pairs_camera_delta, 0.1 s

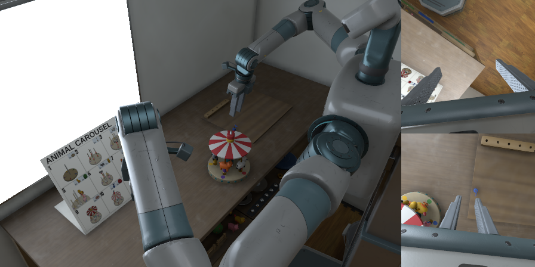R 148 -96 1555, -10 71 70, 65 -49 59, 32. L -111 180 828, 1 77 64, 6 64 -77, 128. Base. Camera 1818, -1 -77 -63

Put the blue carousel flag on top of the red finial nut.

R: position x=+5 y=+16 z=+47 rotation rx=+1.2 ry=+1.7 rz=+2.9 | L: position x=+0 y=+0 z=+0 rotation rx=-0.1 ry=+0.0 rz=+0.0 | base forward=+0 left=+0 turn_left=+0.0
